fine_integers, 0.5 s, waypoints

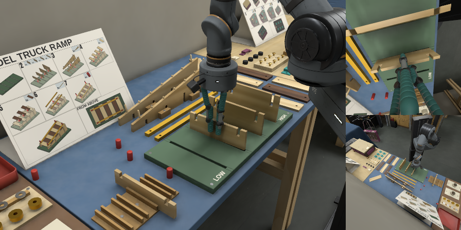R 357 -161 37, -3 2 -100, -99 17 3, 15. Base. Camera 487 691 572, -1 -87 -50, -100 1 0
35735,-16074,3740,20216,-23909,-457,1487,0,0,0

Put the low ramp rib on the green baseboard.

35674,-16024,3009,20233,-23924,-89,26,-6,-17,4
